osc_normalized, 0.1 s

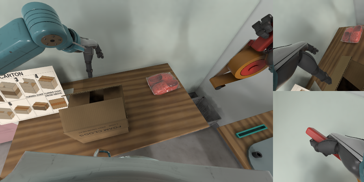R 458 -295 1361, 18 91 37, 94 -27 20, 0, tips 56 68 96, 21 36 78, 7 37 65. L 454 199 1184, 0 0 -100, -100 10 0, 96, tips 16 12 123, 21 -106 124, 4 -106 125. Base. Head 4 54. Camera 102 4 1498, 59 4 -81, 7 -100 0

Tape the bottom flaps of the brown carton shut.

[0.000, 0.000, 0.000, 0.000, 0.000, 0.000, 0.99, 0.000, 0.000, 0.000, 0.000, 0.000, 0.000, 0.000, 0.000, 0.000, 0.000, 0.000, 0.000, 0.000, 0.000, 0.000, -0.99, 0.000, 0.000, 0.000, 0.000, 0.000, 0.000, 0.000, 0.000, 0.000, -0.041, 0.139, -0.008, 0.000, 0.000]
